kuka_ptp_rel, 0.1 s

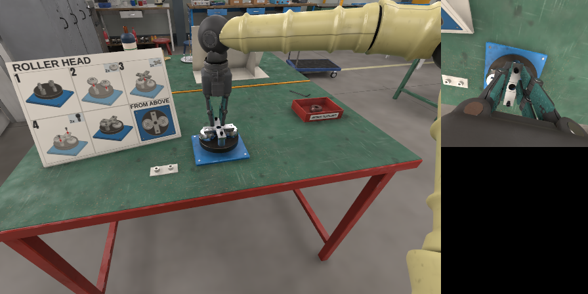R joints 123 35 70 105 -64 -84 -115, 691 -80 923, 0 0 -100, -2 -100 0, 19. Torso joints 405. Camera 135 -13 1264, 76 -11 -64, -14 -99 0

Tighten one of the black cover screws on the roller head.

PTP_REL {A1 -1.04, A2 0.44, A3 1.23, A4 -0.05, A5 -0.74, A6 -0.83, A7 -10.21}
